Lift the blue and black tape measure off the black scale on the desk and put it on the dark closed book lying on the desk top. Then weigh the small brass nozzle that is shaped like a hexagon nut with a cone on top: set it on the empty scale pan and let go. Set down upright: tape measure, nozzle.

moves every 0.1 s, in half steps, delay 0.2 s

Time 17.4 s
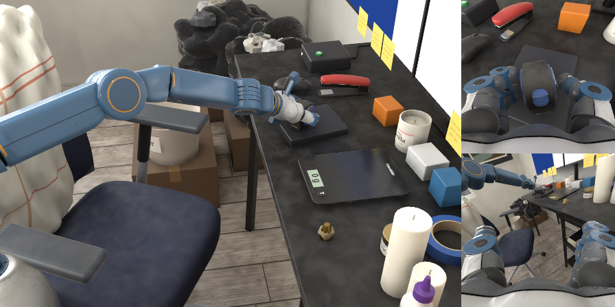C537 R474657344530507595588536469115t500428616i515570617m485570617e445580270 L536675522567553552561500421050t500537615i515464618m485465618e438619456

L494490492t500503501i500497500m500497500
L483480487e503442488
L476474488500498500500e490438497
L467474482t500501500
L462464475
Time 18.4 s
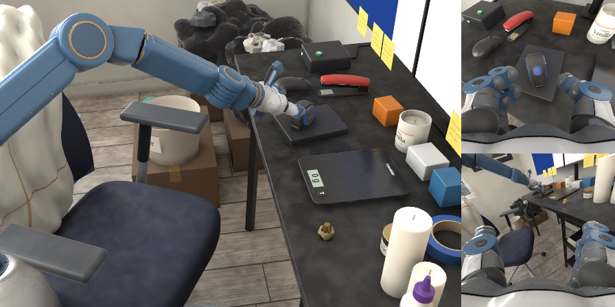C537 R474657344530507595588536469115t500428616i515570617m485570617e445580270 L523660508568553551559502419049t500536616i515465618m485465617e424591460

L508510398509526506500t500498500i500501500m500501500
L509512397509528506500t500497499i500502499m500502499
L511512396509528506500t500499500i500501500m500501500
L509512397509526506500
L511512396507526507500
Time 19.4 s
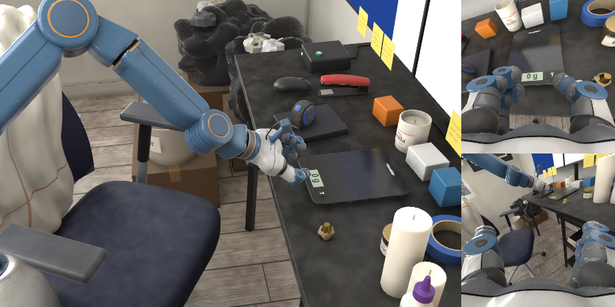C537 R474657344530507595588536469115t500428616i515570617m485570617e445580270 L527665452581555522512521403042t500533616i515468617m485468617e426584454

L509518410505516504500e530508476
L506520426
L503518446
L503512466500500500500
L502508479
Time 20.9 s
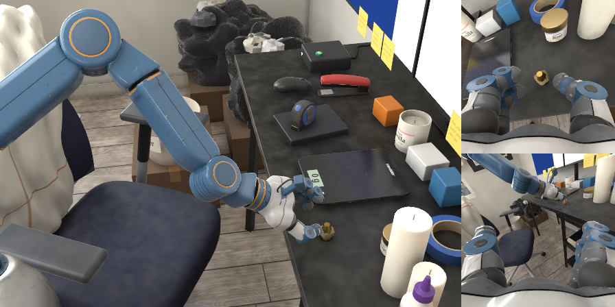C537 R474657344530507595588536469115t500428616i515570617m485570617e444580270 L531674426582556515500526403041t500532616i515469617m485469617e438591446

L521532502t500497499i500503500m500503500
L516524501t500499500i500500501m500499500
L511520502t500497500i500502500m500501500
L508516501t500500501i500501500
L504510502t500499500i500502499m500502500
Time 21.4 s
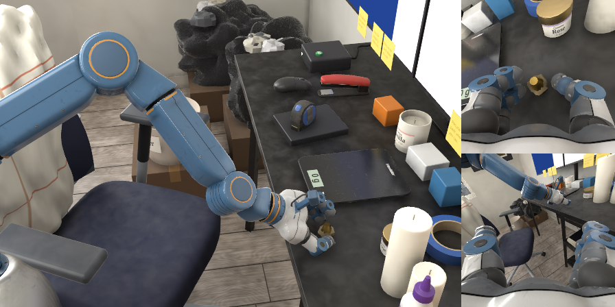C537 R474657344530507595588536469115t500428616i515570617m485570617e444580270 L537683427581556515500526403037t500530615i515470618m485470617e442599445

Lt500501500i500501500m500501500
Lt500502500
Lt500498500i500502500m500502500
Lt500492500i500507500m500507500
Lt500493500
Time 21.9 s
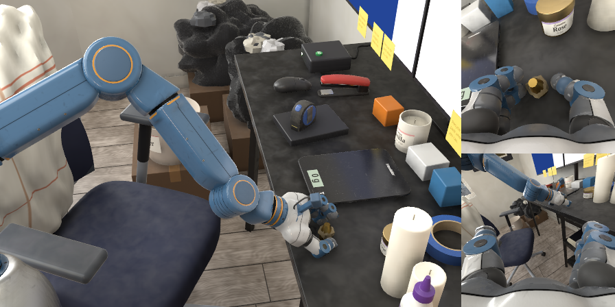C537 R474657344530507595588536469115t500428616i515570617m485570617e444580270 L538684427582556515500526403036t500529615i515471617m485471617e443601445

Lt500498499i500502499m500502499
Lt500496498i500505498m500504498
Lt500495497i500505498m500505498
Lt500497501i500503501m500503501
Lt500500501i500502501m500498501
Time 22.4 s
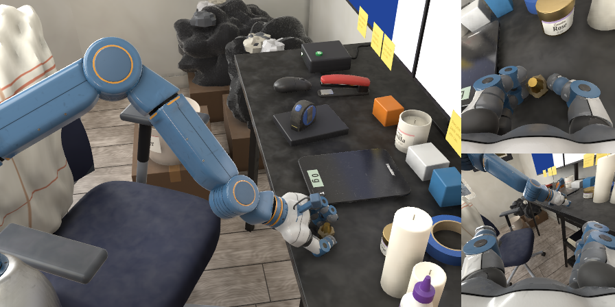C537 R474657344530507595588536469115t500428616i515570617m485570617e444580270 L538684427581556515500526403022t500523614i515478616m485477616e443601445

Lt500504502i500502501m500497501
Lt500501500i500499500m501500500
Lt500498499i500501499m500503499
Lt500494498i500503499m500505499
Lt500499501i500501501m500501501
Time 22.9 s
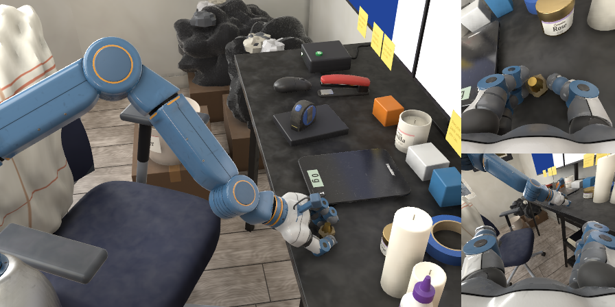C537 R474657344530507595588536469115t500428616i515570617m485570617e444580270 L538684427581556515500526403023t500523615i515479617m485476617e443601445

Lt500501500i500499500m500499500
Lt500500499i500500499m500502499
Lt500497498i500502499m500504498
Lt500496498i500503499
hold
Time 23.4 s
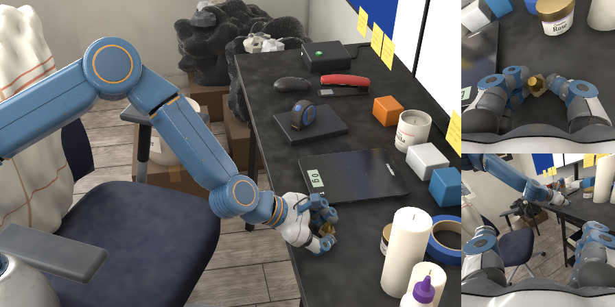C537 R474657344530507595588536469115t500428616i515570617m485570617e444580270 L538684427581556515500526403020t500522615i515481616m485477617e443601445

hold
L499484498t500497499m500504498
L499470498
L500456500
L500452500t500498500i500501500m500502500
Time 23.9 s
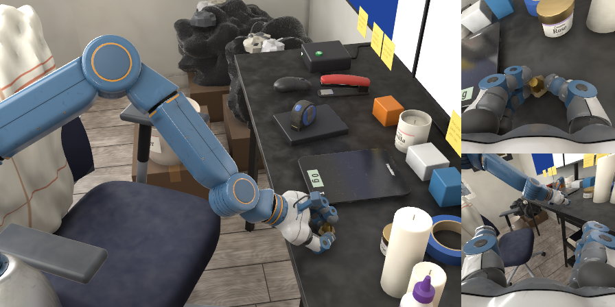C537 R474657344530507595588536469115t500428616i515570617m485570617e444580270 L538681427582556515500526403015t500519614i515483616m484480616e442598444

L500460500
L500474500t500502502i500499501m500500502
L500486500t500503502i500498501m500497502
Lt500500501i500501500m500499500
Lt500502501i500498501m500500501
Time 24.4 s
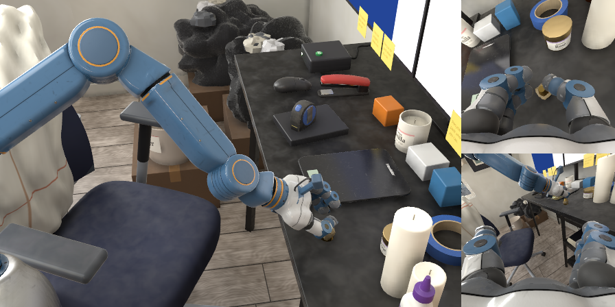C537 R474657344530507595588536469115t500428616i515570617m485570617e445580270 L538672427582556515500526403014t500519615i515483616m484481617e440591443

Lt500499500i500500501m500501500
Lt500501501i500499501
Lt500499500
Li500501499
Lt500502500i500498500m500498500
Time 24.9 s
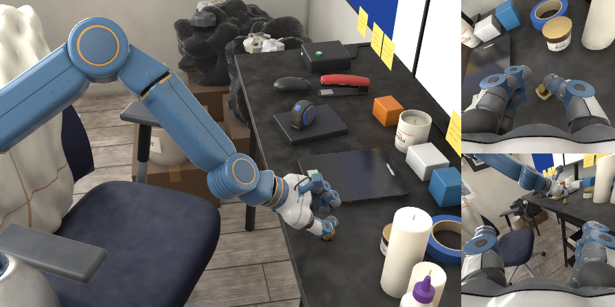C537 R474657344530507595588536469115t500428616i515570617m485570617e444580270 L538672427582556515500526403015t500519616i515482617m484480617e440591443

Lt500508500i500493500m500493500
Lt500512500i500489500m500490500
Li500490500
hold
hold
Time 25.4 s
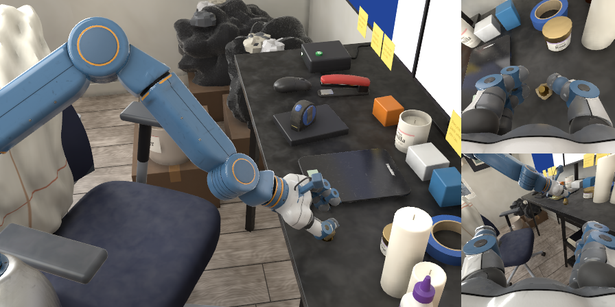C537 R474657344530507595588536469115t500428616i515570617m485570617e444580270 L538672427582556515500526403030t500527616i515475617m484474617e440591443

hold
L500502500
L500520500
L500538500
L503544500
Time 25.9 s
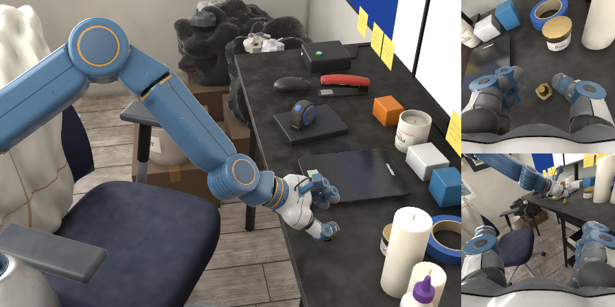C537 R474657344530507595588536469115t500428616i515570617m485570617e444580270 L538674427581556515500526403037t500531615i515471617m484471617e441593443

L501544502
L498536501
L500524500
L499512498
Lt500501501
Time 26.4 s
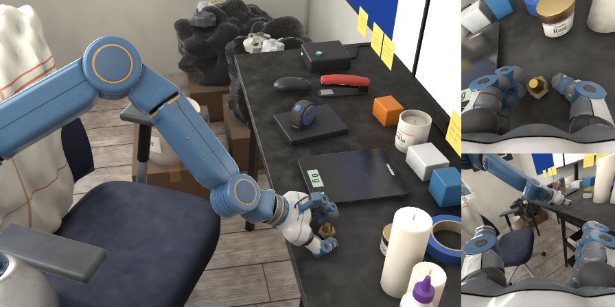C537 R474657344530507595588536469115t500428616i515570617m485570617e444580270 L538684427582556515500526403036t500530615i515471617m484471617e443601444

hold
Lt500500501i500502500m500502500
Lt500494501i500507501m500508501
Lt500493501
Lt500498499i500502499m500502499
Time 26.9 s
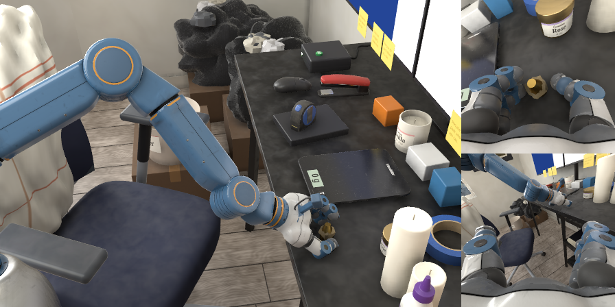C537 R473657344530507595588536469115t500428616i515570617m485570617e445580270 L538684427582555514500525403034t500529616i515472617m484472617e443601444

Lt500494498i500505498m500505498
Lt500493497i500506497m500506497
hold
hold
L500502500t500497499i500502500
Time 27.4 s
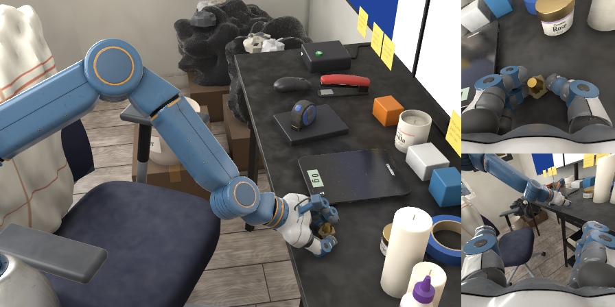C537 R474657344530507595588536469115t500428616i515570617m485570617e444580270 L538685427582556515500526403020t500521614i515480616m486477617e443601444

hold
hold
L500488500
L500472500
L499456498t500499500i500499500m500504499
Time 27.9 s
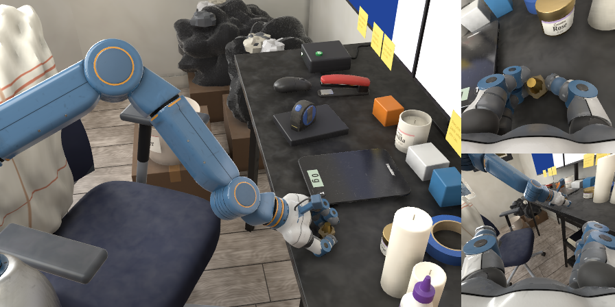C537 R474657344530507595588536469115t500428616i515570617m485570617e444580270 L538684427581556515500526403019t500521614i515481616m485477617e443601444

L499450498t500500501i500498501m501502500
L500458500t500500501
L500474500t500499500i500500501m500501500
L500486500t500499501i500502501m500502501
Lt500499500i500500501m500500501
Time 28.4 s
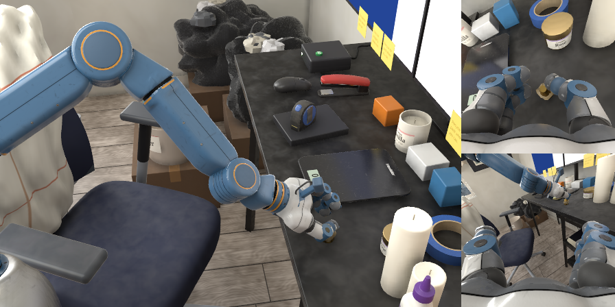C537 R474657344530507595588536469115t500428616i515570617m485570617e444580270 L538674427581556515500526403018t500520615i515480616m485479617e441592442

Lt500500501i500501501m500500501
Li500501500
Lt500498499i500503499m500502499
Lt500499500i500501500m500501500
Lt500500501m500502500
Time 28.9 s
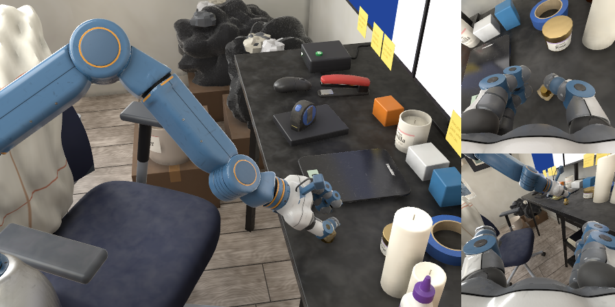C537 R474657344530507595588536469115t500428616i515570617m485570617e444580270 L538673427582556515500526403016t500520616i515481617m485480617e441592442

Lt500505500i500496500m500497500
Lt500511500i500490500m500491500
Lt500511500i500489500m500490500
Li500491500
hold
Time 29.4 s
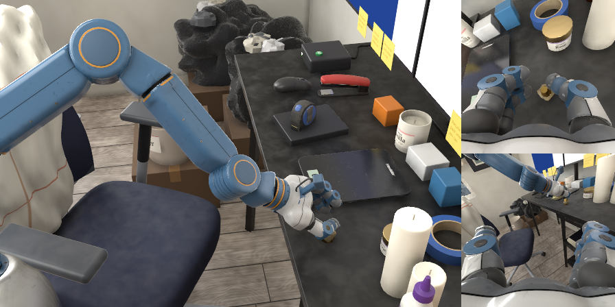C537 R474657344530507595588536469115t500428616i515570617m485570617e444580270 L538673427582556515500526403027t500526616i515476617m485476617e441592442

hold
L499504498
L499520496
L499534496
L499538496
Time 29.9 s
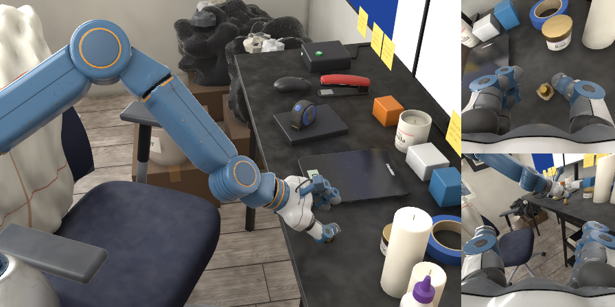C537 R474657344530507595588536469115t500428616i515570617m485570617e444580270 L538675427581556515500526403037t500530616i515471617m485471617e441593442

L500536497
L499532498
L498524501
L498514501
Lt500497500i500503500m500503500
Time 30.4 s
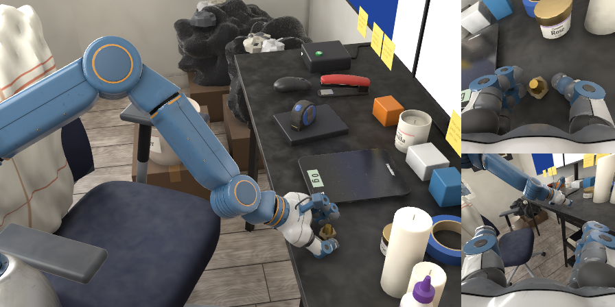C537 R474657344530507595588536469115t500428616i515570617m485570617e444580270 L538684426582556515500525403036t500530616i515471617m485471617e444600443

Lt500491500i500509500m500509500
L498506501t500495500i500504500m500503500
Lt500497499i500503499m500503499
Lt500495498i500505498m500505498
Lt500494498i500505498m500506498
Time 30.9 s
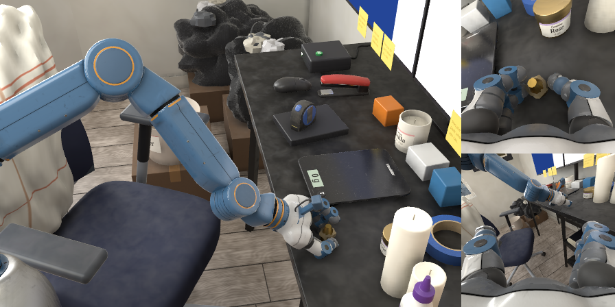C537 R474657344530507595588536469115t500428616i515570617m485570617e445580270 L538684426582556514500525403026t500524616i515476617m485475617e444601443

hold
Lt500497499
Lm499505498
Lm499506498
Li500501500
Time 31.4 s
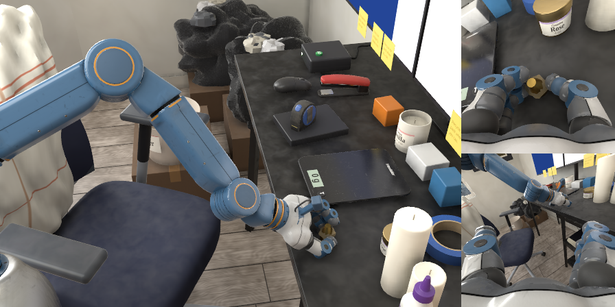C537 R474657344530507595588536469115t500428616i515570617m485570617e444580270 L538685426582556515500526403020t500521614i515480615m486477617e444601443

hold
hold
L500498500m499505498
L500494500
L500490500t500499500i500499501m499504499
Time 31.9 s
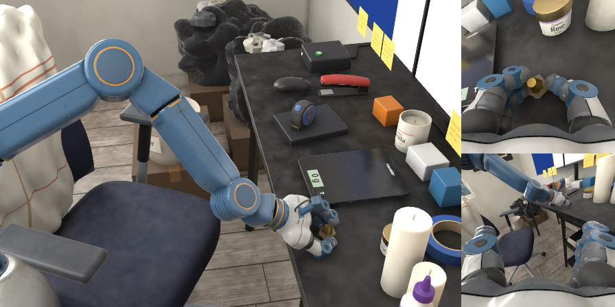C537 R474657344530507595588536469115t500428616i515570617m485570617e444580270 L538685426581556515500526403020t500521614i515481615m486477617e444601443

L500488500t500501500i500498501m500502499
L500490500
hold
Lt500499500m501502500
hold
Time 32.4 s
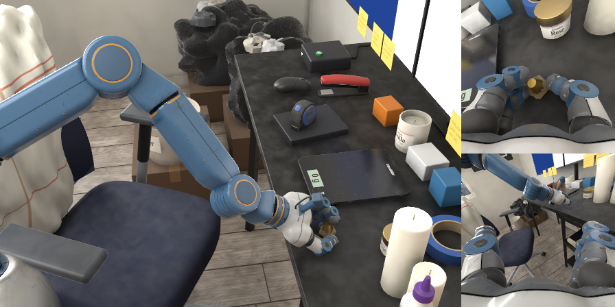C537 R474657344530507595588536469115t500428616i515570617m485570617e444580270 L538683426581556515500526403021t500523615i515480616m484478617e443599443

hold
L500490500
L500482500m501502499
L498478501
L498478501m502502499
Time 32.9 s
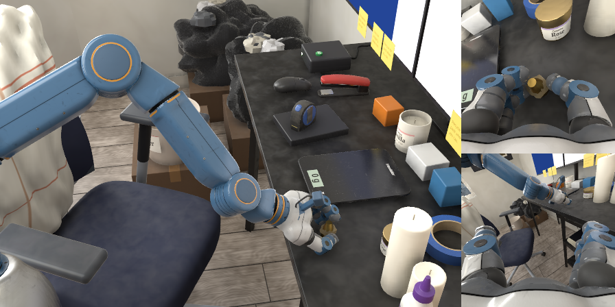C537 R474657344530507595588536469115t500428616i515570617m485570617e444580270 L538681426581556515500526403021t500523615i515479616m484478617e443598443

L500478500
L499480498
L499486498
hold
hold
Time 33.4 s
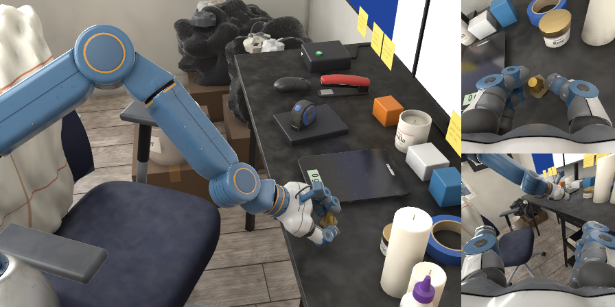C537 R474657344530507595588536469115t500428616i515570617m485570617e444580270 L538676426582556515500526403021t500523615i515479616m485478617e442594442

hold
L500500500
L504500509
L512500526
L521498549
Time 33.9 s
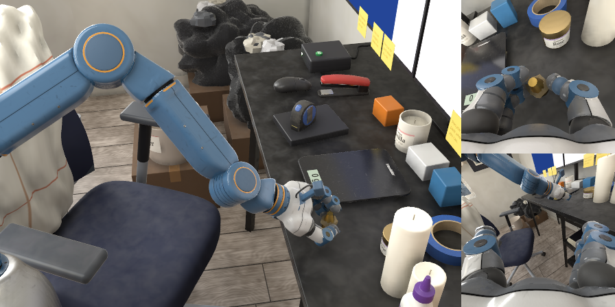C537 R474657344530507595588536469115t500428616i515570617m485570617e444580270 L539676427582556515500526403022t500523615i515479616m485478617e442594442

L531498566
L536498577
L536498580
L534500581
L537498582
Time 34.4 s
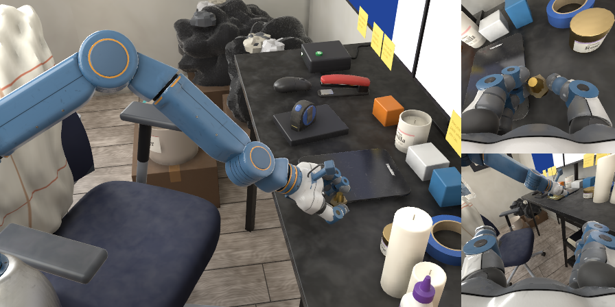C537 R474657344530507595588536469115t500428616i515570617m485570617e444580270 L547676445581556515500526403022t500523615i515479616m485478617e442598445

L537498582t500498499m500502499
L536498580t500497499i500501500m500503499
L532502571
L524508554
L516514533
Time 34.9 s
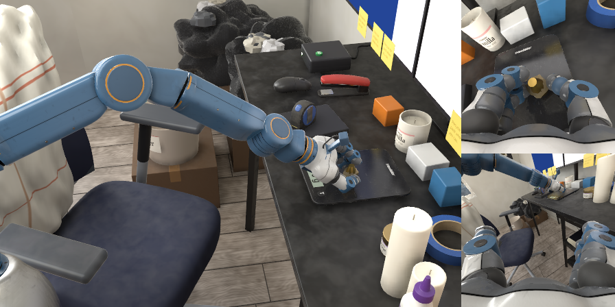C537 R474657344530507595588536469115t500428616i515570617m485570617e444580270 L557676467581556514500525403021t500522615i515480616m485478617e447609442

L507518513
L500514503t500499500i500499500
L498506501
hold
hold
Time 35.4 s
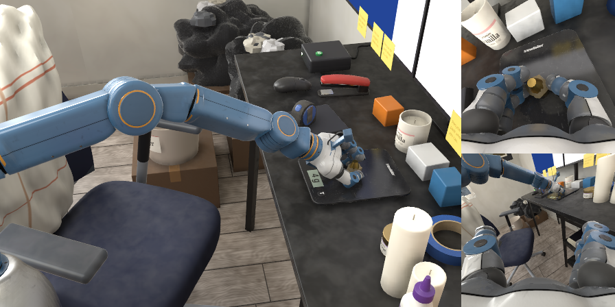C537 R474657344530507595588536469115t500428616i515570617m485570617e444580270 L560680471581556515500526403021t500522615i515480616m485478617e449616441

hold
hold
hold
L500502497
hold
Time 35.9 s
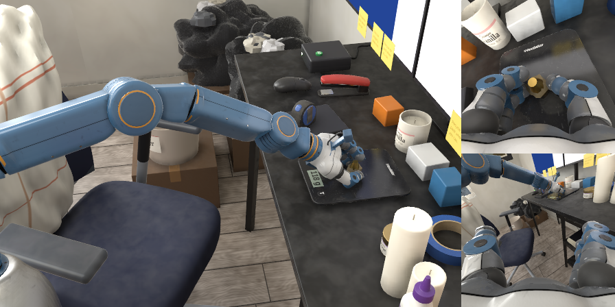C537 R474657344530507595588536469115t500428616i515570617m485570617e444580270 L560680471582556515500526403021t500522616i515479616m485478617e449617441

hold
hold
Lt500499500m500501500
Lt500501500m500501500
Li500499500m500499500
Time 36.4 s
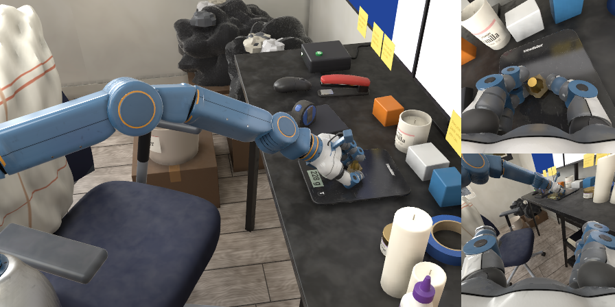C537 R474657344530507595588536469115t500428616i515570617m485570617e445580270 L560680471582556515500526403021t500522615i515479616m485477617e449617441

Lt500502500i500498500m500498500
Lt500503500i500497500m500497500
Lt500504500i500496500m500497499
Lt500508501i500495501m500495500
Lt500509501i500495501m499496500
